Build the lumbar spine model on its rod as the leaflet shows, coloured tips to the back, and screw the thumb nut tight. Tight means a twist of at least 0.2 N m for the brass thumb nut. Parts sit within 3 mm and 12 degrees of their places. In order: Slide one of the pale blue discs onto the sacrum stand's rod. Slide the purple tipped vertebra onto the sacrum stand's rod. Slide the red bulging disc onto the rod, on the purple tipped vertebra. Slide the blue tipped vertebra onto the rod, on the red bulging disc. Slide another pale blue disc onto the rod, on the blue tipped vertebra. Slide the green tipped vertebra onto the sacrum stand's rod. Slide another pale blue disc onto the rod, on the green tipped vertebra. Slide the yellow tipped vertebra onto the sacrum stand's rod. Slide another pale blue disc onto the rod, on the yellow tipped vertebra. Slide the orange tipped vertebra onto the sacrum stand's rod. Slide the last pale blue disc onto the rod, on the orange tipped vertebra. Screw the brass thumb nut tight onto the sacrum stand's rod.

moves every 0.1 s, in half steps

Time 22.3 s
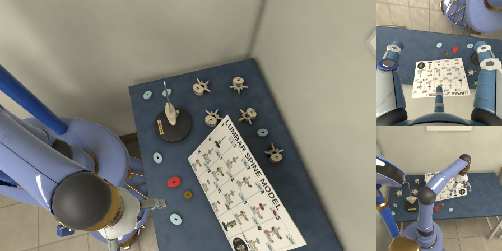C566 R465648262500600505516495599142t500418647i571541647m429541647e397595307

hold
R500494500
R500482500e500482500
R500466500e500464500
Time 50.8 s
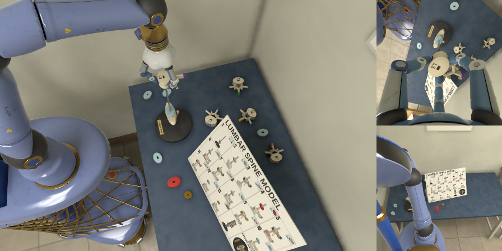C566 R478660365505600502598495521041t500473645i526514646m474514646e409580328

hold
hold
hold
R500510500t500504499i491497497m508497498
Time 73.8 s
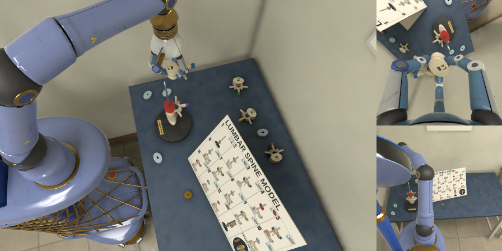C566 R486652367497600503429496571039t500472647i521512645m475515647e424584314

R479498491499510502500
R491504496
hold
Ri497498499m509490496
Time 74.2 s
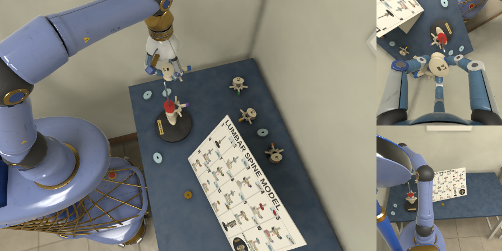C566 R484652366496600502431496573039t500472647i521512645m475515647e421583314

hold
hold
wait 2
R498502499
R495504497
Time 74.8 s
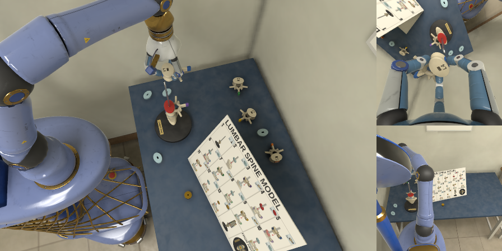C566 R484653366496600502431495572039t500472647i521512645m475515647e421583314

R493504497502498500500
R491504496501496498500
R491506496500496498500
R493504496
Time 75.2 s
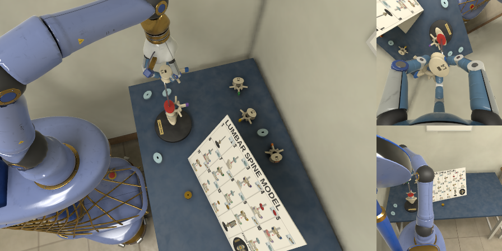C566 R482654365497600503429496571039t500472647i521512645m475515647e419582313

R493506496500498500500
R491506496502496500500t500509496i498499499m509489495
R493506497
R495506497500498500500
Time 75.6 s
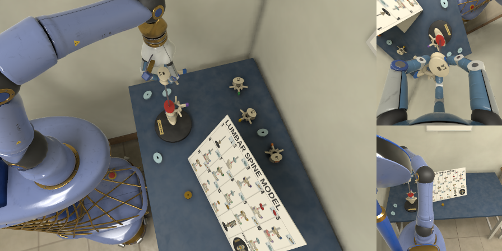C566 R481656365497600503428496569039t500471646i522512645m475515646e417581313

R495508497
R498510499
R500510500
R500510500
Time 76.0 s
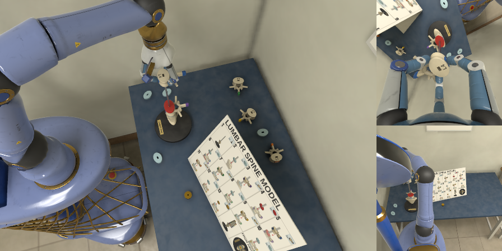C566 R480658365497600503428496569039t500471646i522512645m475515646e417581313

R500508498
R500508498
R500510500
R500510500
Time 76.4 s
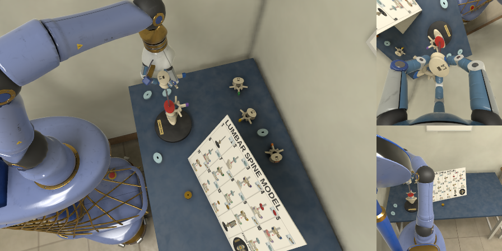C566 R480660364497600503428496569039t500471646i522512645m475515646e417581313

R500506500
hold
hold
R500508500i499499500
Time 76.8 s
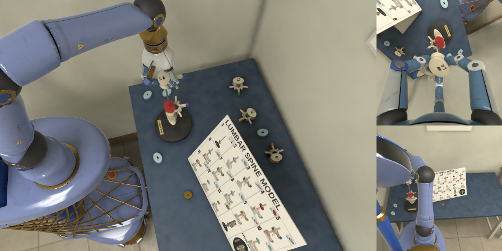C566 R480661364497600503428496569039t500471646i522512645m475515646e418581313

R500518500500498498500t500508497m508491496e507502494
R500522498i500499500m507492496
R498522499501500498500t500507498i499500500m507492497
R498524500502500491500i500501500m506492497
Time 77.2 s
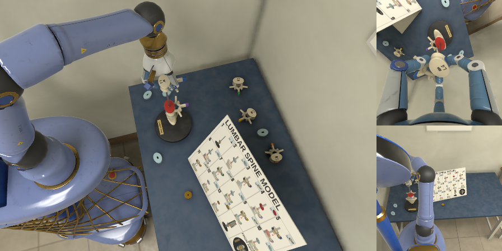C566 R480666364499600504427497568040t500472646i522513646m474515646e419581312

R498526499505500485500t500506498
R496528499505500478500m506493497
R495530497506500474500t500505499i497498499m506494498
R496530499508500473500
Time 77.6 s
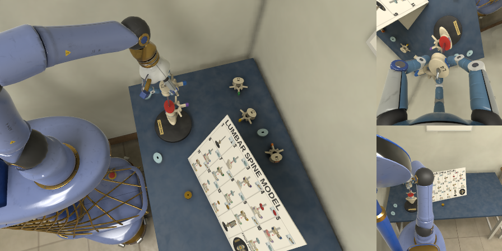C566 R480673364516598508427506568040t500472646i522513645m474515646e411578312

R496530499508500471500i499499500m506493498
R496530499506502472500t500506498
R496530499506502474500
R497536497506500474500t500505498i499500499
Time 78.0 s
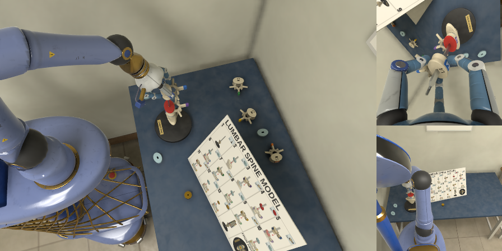C566 R480679364535593512430517570041t500472646i523513646m473515647e403576314

R496544499505500476500
R496556499505500486500
R498562499503500495500
R498556500m508495497
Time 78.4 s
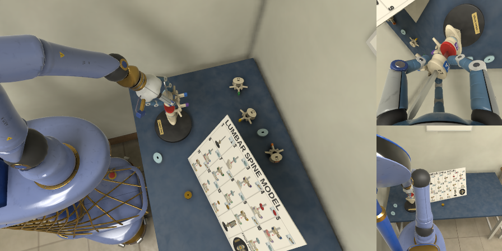C566 R480691364543589515432521570042t500471646i523514645m472514647e407577316

R498542500
R498530500
R498522499t500504499m506497498
Rt500501500i499500500m502499500
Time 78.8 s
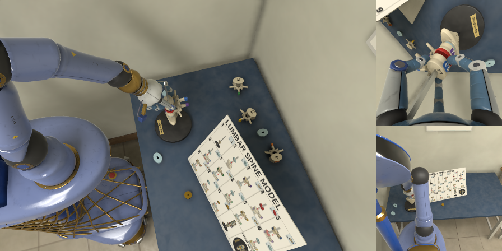C566 R480697364543589515432521570042t500470646i522513644m472514647e413579319

Rt500499500i501500500m500501500
R500500500i502501501m500501500
Rt500499500i503502501m499501500
Rt500498500i504503501m499501500
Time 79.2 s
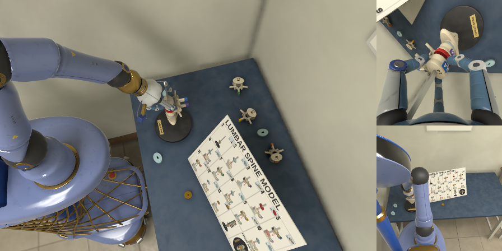C566 R480697364543589515432522570045t500468647i522513644m470515647e413579319

Rt500494499i508505501m496503499
Rt500492500i513508502m495505499
Rt500495500i512507502m496504499
Ri505503501m498502500
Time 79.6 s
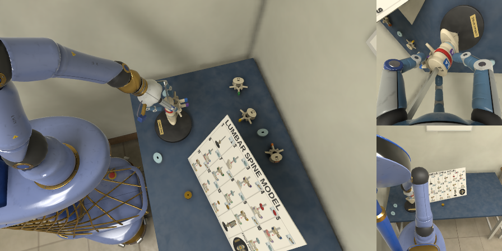C566 R480697364543589515432522570062t500461646i534520646m466519646e413580319

Rm500501500
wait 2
R500482500
R498466499500502500500
R489458498507512503500
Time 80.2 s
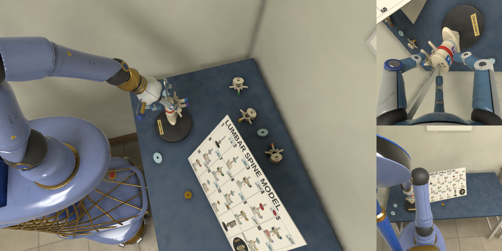C566 R480694364543589514432522570062t500461646i534520646m466520646e410578318

R480462501514526507500
R466478504523546511500
R455494511530564513500t500502500i498499500m502499500
R454506521533572517500i497498500m503498500
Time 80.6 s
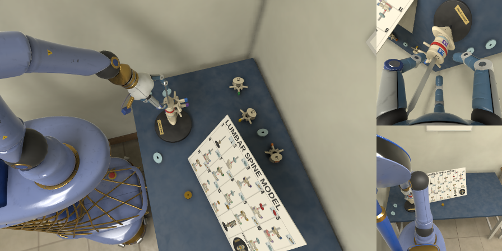C566 R472689365542589515459504591062t500462646i534520646m466520646e401576317

R458516531535574518500t500506499i493496499m507496499
R468524540533574519500t500501500i500499500m501499500
R476530547531576519500i500500501
R484534553529576520500i502501501
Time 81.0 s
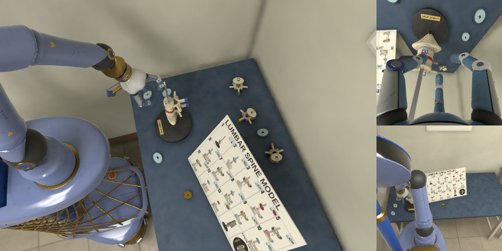C566 R464694373538591514515478596055t500465646i531518646m469518646e405577321

R488536554527576520500
R496540552525576519500
R504542550523578519500e557532542
R509542547521578520500
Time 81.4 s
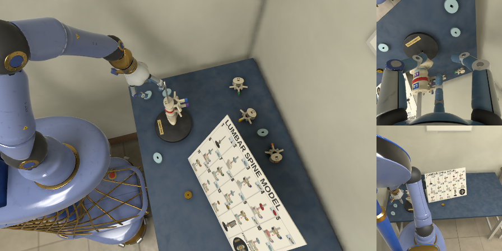C566 R461703385532594511569469565056t500464646i531518647m469518646e417583331

R515544544519580520500
R516544541517580519500
R518546541515580519500
R519546539512580518500
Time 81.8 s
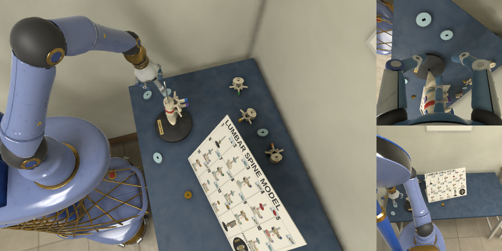C566 R463713395522597505597477509056t500464646i531518647m469518646e427593341

R523548536510580518500
R525550535508580517500
R526552533504580516500
R523556527501570514500
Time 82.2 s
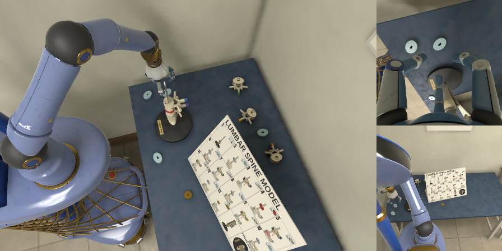C566 R468724404510599499586491449056t500464646i531518647m469518646e435605351

R519558520500556510500
R513548511501534506500e525544517
R505534505502514501500
R502518500502504500500
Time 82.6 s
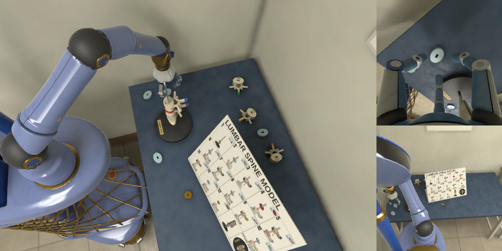C566 R471735407504600497568495427056t500464646i531518647m469518646e440615356

hold
R500500500500500500500
hold
hold
hold
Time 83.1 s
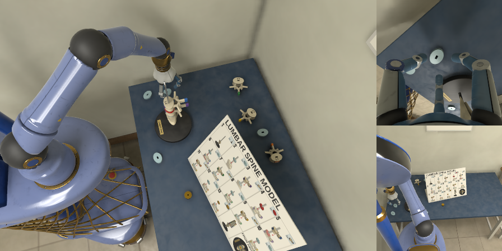C566 R471736407504600497567495426056t500464646i531518647m469518646e441615357

R498512500
R495524503500498500500
R493532504
R494534501
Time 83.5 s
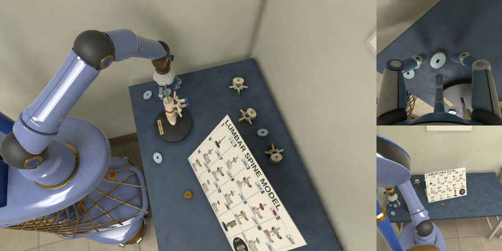C566 R470741408504600497568495427056t500464646i531518647m469518646e441618358

R496530501
R500520500
R500510500
hold
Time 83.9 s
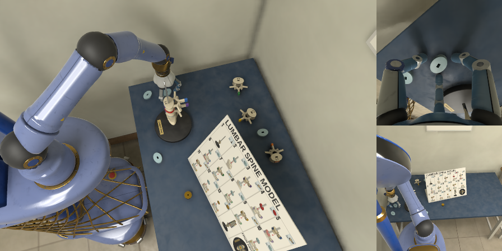C566 R470745408504600497568495427056t500464646i531518646m469518646e442621360

hold
Rt500502500i498499500m502499500
Rt500508500i493496500m507496500
Rt500512500i490494500m510494500
Rt500512500i490494500m510494500
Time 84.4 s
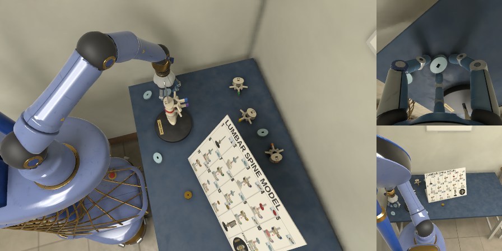C566 R470745408504600497568495427040t500473647i525515647m475514646e442621360

R500504498t500505500i491495500m509495500
Rt500501500i499500500m501500500
Rt500504498i496498498m504498498
Rt500508497i491496496m508496496
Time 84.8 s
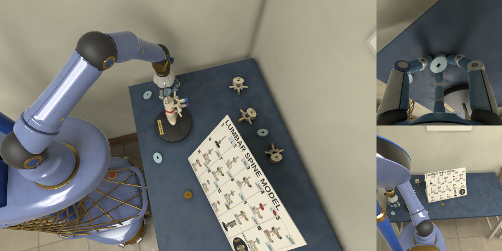C566 R470745408504600497568495427036t500475647i523513646m477513646e442621360

Rt500510496i488494495m511494495
R500500500t500509497i489494496
R502486500m510493496
R502464500500498500500i491493496
R503436493500494500500
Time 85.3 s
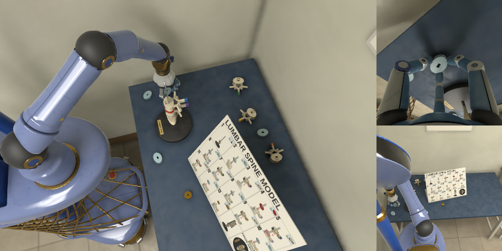C566 R470741408504600498568495427034t500476646i522513646m478513646e441619359

R505414488500488500500
R512396481500476500500
R518386473498468500500
R523382468498462500500e491446436
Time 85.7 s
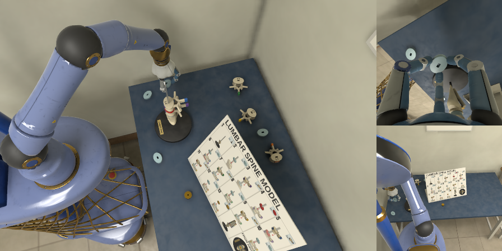C566 R472720404505600498579495439034t500476647i522513646m478513646e437606349

R524384461499460502500
R525386457499460502500
R525386457500458500500
R525386457500460500500m508493496
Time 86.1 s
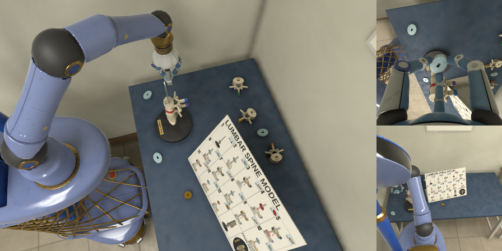C566 R477695394506600500594495466034t500476647i522513646m478513646e434595336

R526386453499460502500
R523390449499458502500
R520392444498458500500
R513396435498460500500
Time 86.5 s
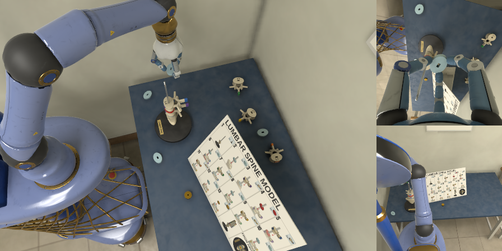C566 R482670383506600502600494497034t500475647i522513646m478513646e428588326

R508408430499462502500
R502428432499466502500
R496452441498474500500
R494480458498482500500
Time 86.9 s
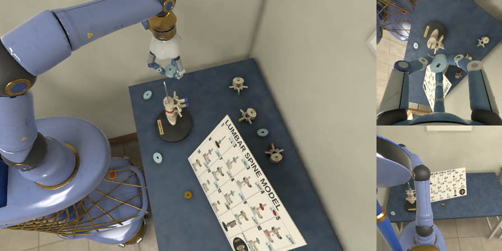C566 R483655368505600503598494521034t500475647i522513646m478513646e420583318

R496502474499490502500
R499506488
hold
Rt500509496i492492496m508493497
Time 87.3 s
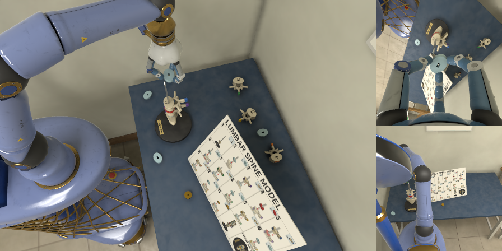C566 R482655365504600503597495526034t500475647i522513646m478513646e419582317

hold
hold
hold
hold
R498502499
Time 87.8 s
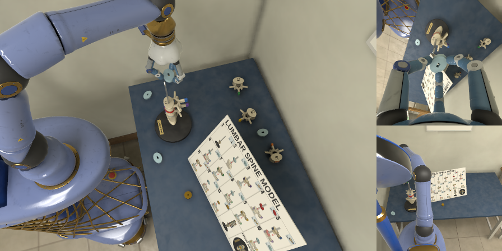C566 R482655365504600502597496525034t500475646i522512646m478512646e419582317

R496504499
R493504497
R491506498500502500500
R492506500
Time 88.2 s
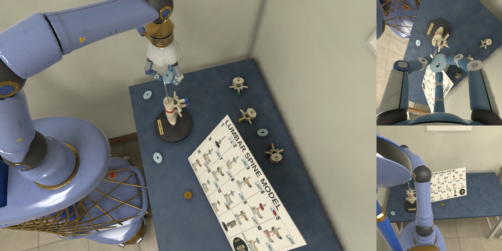C566 R481656364504600502597496525034t500475646i522512646m478512646e418581317

R492504500500502500500i492493497m507493497
R492504500
R491506498500502500500
R491508498
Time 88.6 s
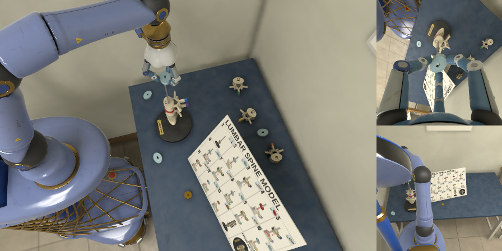C566 R479657364504600502597495524034t500475646i522512646m478512646e416581317

R494508499
R496508501
R498508500
R498510500
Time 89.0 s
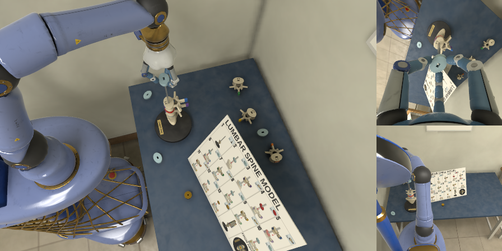C566 R478659364504600502597496523034t500475646i522512646m478512646e416581317

R498510500
R500510500
R500510498
R500510498
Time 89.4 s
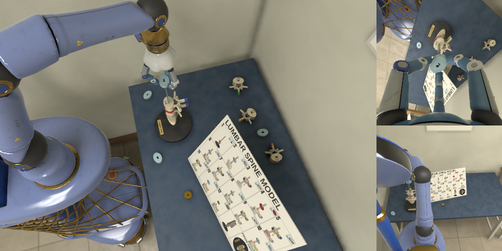C566 R478662364504600502597496523034t500475646i522512646m478512646e416581317

R500508500
R500506500
hold
hold
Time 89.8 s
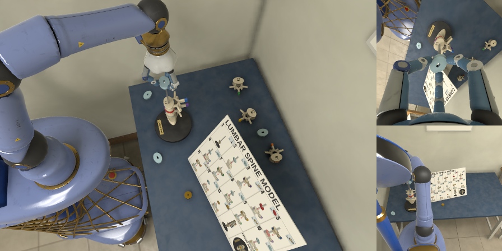C566 R478663364504600502597496523034t500475646i522512646m478512646e417581317

Ri493493497m506492497
hold
R500506500i494494497m505493497
R500514500t500509497i495494498m505494498
